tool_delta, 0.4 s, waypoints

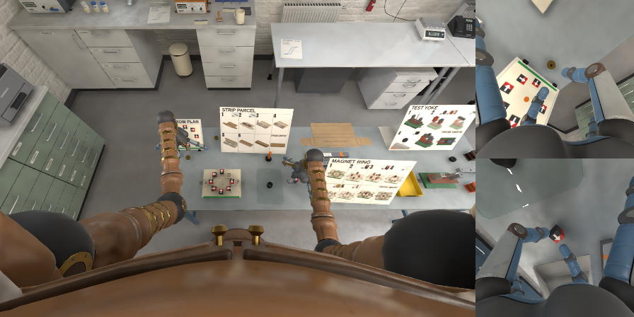R 349 1056 395, 0 100 0, 91 0 42, 36, tips 0 -28 179, 146 0 157, 0 27 179, -146 0 157. L -324 971 546, 0 100 0, 0 0 -100, 45, tips 0 32 178, 146 0 158, 0 -32 179, -146 0 157. Base. Head 0 63. Camera 1105, 0 89 45, 100 0 0

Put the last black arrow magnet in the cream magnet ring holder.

R500500515500500500501t500500500i501500499m500501500r499500499 L500500500500500500501t500500500i499500500m500500500r500500501 B500500500
